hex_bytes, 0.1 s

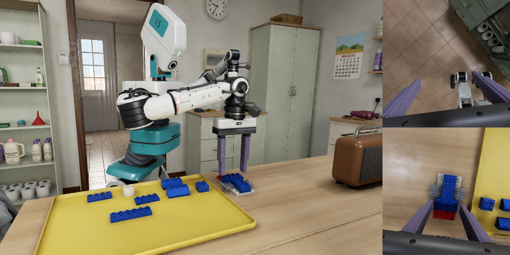R 134 265 707, 0 100 0, -94 0 -35, 68. L 232 98 1343, 0 100 -1, -17 -1 -99, 128. Base. Camera 315, 0 18 98, 100 -1 0

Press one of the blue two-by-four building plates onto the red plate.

80784577680080080078C800800800800800800000800800800
